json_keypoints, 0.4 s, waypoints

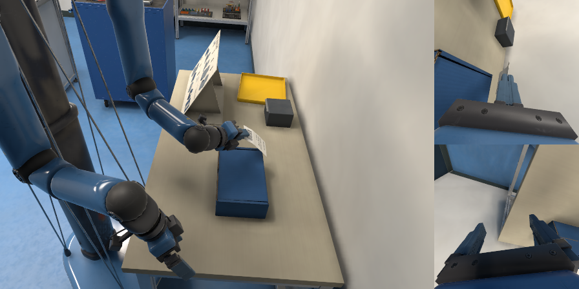R 480 -229 1020, 41 15 -90, -68 71 -19, 94. L 483 228 1052, 41 83 -38, 47 16 86, 0. Base. Camera 649 -525 1677, -24 71 -67, 93 37 6
{"right": {"points": [430.7, -247.3, 1127.7, 518.9, -269.0, 1030.8, 441.3, -188.4, 1009.1]}, "left": {"points": [434.4, 128.3, 1097.5, 488.1, 229.6, 1060.6, 478.5, 226.3, 1043.2]}, "base": [0.0, 0.0, 0.000]}

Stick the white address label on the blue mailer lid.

{"right": {"points": [430.6, -247.4, 1127.9, 518.8, -269.1, 1030.9, 441.1, -188.4, 1009.3]}, "left": {"points": [446.7, 6.4, 1096.6, 500.2, 107.8, 1059.7, 490.7, 104.5, 1042.4]}, "base": [0.2, 0.0, 0.000]}
